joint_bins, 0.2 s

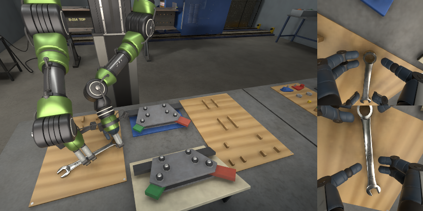R joints -3 31 33 -4 -103 -24, 528 -177 24, -4 20 -98, 92 40 4, 33, tips 0 -26 129, 12 25 131, -12 25 131. L joints -44 20 49 -45 -60 -92, 487 -80 9, 2 1 -100, 92 40 2, 45, tips 0 32 130, 12 -31 131, -12 -30 131. Torso joints 843. Base. Camera 909 -31 537, -73 24 -63, 29 96 4

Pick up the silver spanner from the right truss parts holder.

128 132 120 128 132 128 68 128 128 128 128 128 128 128 128 128 128 130 121 126 132 132 91 128 128 128 128 128 128 128 128 128 128 128 128 128
